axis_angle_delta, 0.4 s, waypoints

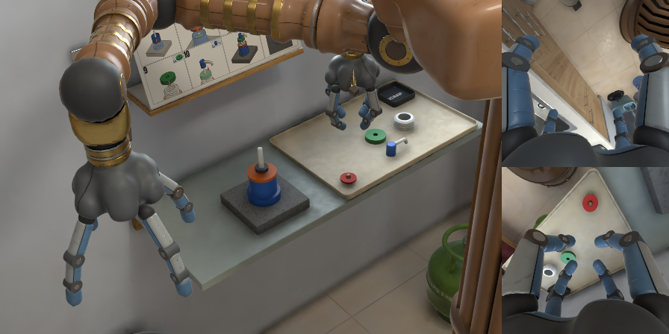R 538 176 148, 0 -1 -100, 88 47 -1, 55, tips 0 -39 178, 37 0 178, 0 36 178, -38 0 178. L -65 729 400, 0 0 -100, 57 -82 0, 195, tips 0 110 179, 110 0 179, 0 -110 179, -110 0 179. Camera -844 660 1107, 79 -12 -60, -21 -97 -8

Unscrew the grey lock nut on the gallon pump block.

right position: -3.3 8.9 2.7; rotation: 0.04 -0.02 -1.00 13.0; gripper: 5.0; thumb: 0.0 0.3 -0.1; index: -0.6 0.0 -0.2; middle: 0.0 -0.4 -0.1; ring: 0.4 0.0 -0.1
left position: 0.0 0.0 0.0; rotation: -0.82 -0.57 -0.04 0.1
